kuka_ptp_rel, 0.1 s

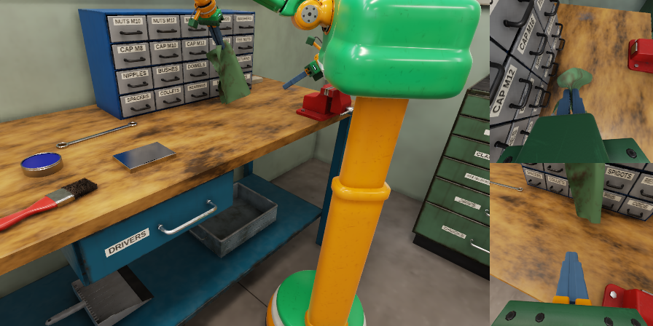R joints 52 1 -90 118 -162 71 48, 262 188 1018, 33 69 -64, 90 -43 0, 0. L joints -5 117 -20 69 -23 63 112, 380 431 1128, 48 -28 -83, -48 -88 1, 4. Torso joints 898. Camera -830 361 1293, 88 -3 -48, -1 -100 4

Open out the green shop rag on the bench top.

R: GRIP(0.3)
L: GRIP(0.9)
